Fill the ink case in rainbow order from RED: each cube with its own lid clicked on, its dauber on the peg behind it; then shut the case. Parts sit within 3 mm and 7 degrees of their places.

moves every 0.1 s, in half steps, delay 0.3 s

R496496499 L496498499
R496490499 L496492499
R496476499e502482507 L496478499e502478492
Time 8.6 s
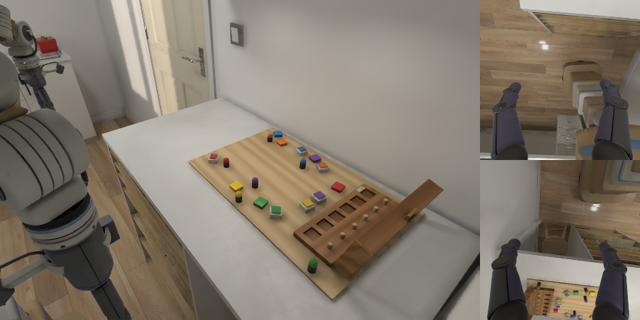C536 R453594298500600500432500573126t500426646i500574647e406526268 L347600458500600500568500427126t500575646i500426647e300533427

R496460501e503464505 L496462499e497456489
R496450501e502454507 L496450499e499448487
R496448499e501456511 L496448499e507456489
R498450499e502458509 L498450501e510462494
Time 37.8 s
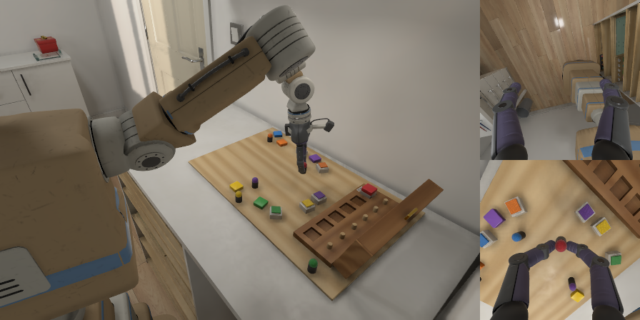C536 R545625414516599495471500404014t500486645i500516646e515531371 L284584407500600500593500538126t500575646i500426647e298516351

R608496447
R600496450
R594498453
R586502458
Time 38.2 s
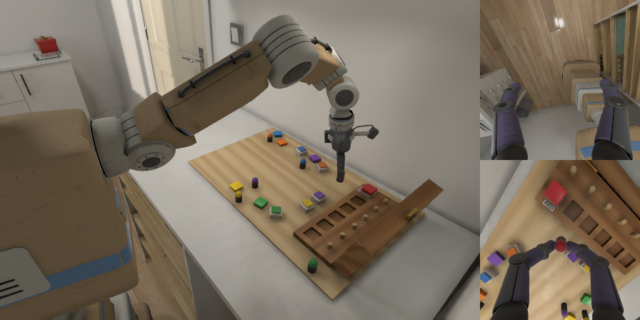C536 R572624401516599495471500404014t500486645i500516646e517534371 L284584407500600500593500538126t500575646i500426647e298516351

R575506464500502497500
R555512473
R534518483501500499500
R517512491
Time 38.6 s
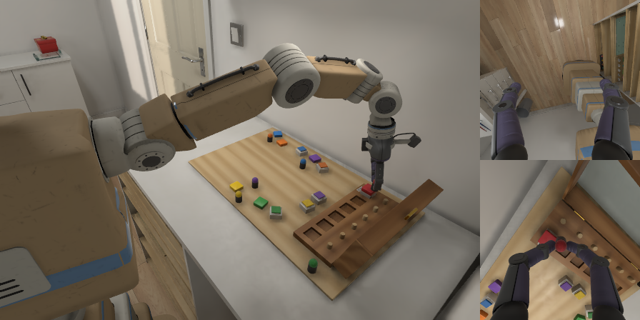C536 R592625391516599495471500404014t500486645i500516646e521546378 L284584407500600500593500538126t500575646i500426647e298516351

R504502496500500500500
hold
hold
R496502496500500497500
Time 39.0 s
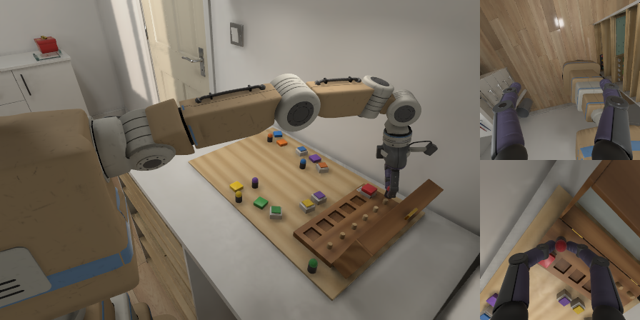C536 R598628389516599495471500404014t500486645i500516646e524561380 L284584407500600500593500538126t500575646i500426647e298516351

R494508497
R496512496
R497516497
R497516497
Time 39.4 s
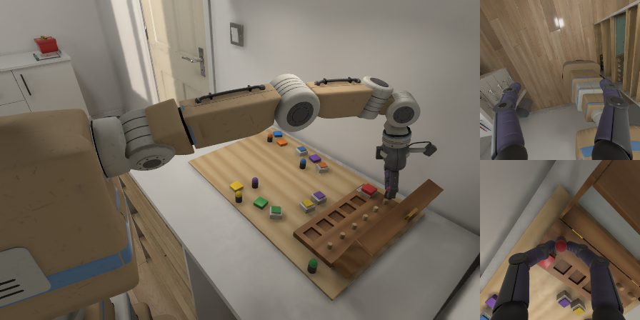C536 R598629389517598495471500404014t500486645i500516646e524561380 L284584407500600500593500538126t500575646i500426647e298516351

R497512497
R497508497
R497506497t500510496i500483493
Rt500504499i500494498
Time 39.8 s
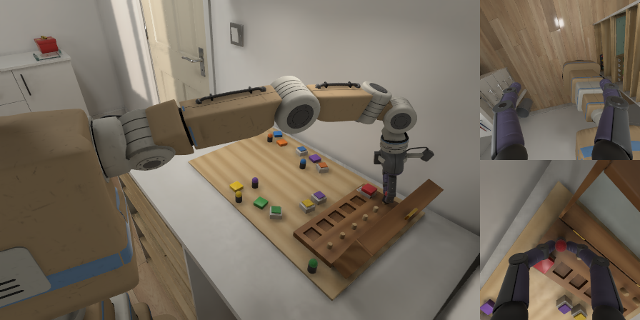C536 R598632388517598495471500404014t500486645i500516646e524562380 L284584407500600500593500538126t500575646i500426647e298516351

Rt500499500i500501500
Rt500497500i500503500
Rt500495500i500505500
hold
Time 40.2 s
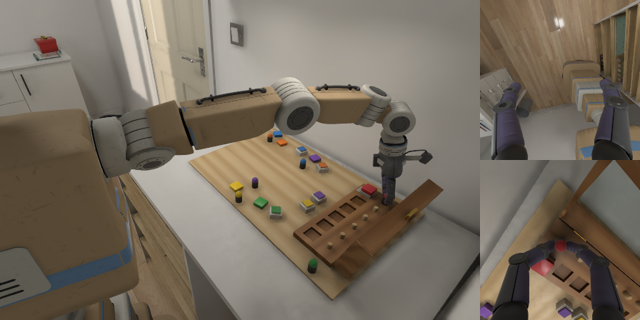C536 R598634388517598495471500404015t500485646i500517646e524562380 L284584407500600500593500538126t500575646i500426647e298516351

Rt500496500i500502500
hold
R497494497t500498500
R497482497
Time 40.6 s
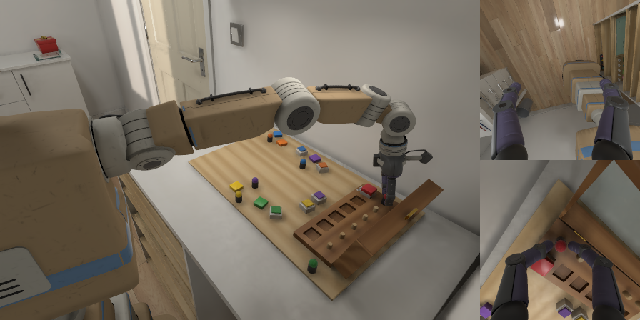C536 R598634388517598495471500404025t500480646i500521646e524562380 L284584407500600500593500538126t500575646i500426647e298516351

R497468497i500501500
R496460499499498499500
R490458504500494497500
R479466519500490497500
R465476538500486497500t500493500i500506500
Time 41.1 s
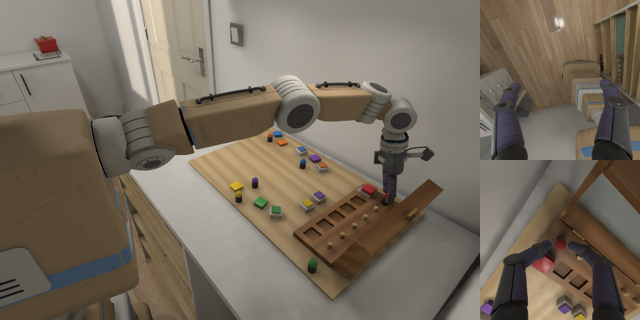C536 R598631389517598495471500404027t500478646i500521646e524561380 L284584407500600500593500538126t500575646i500426647e298516351

R452488560499484496500
R440492578499482496500i500506500
R436496585500480497500i500503500
R431498592501478496500e486478517
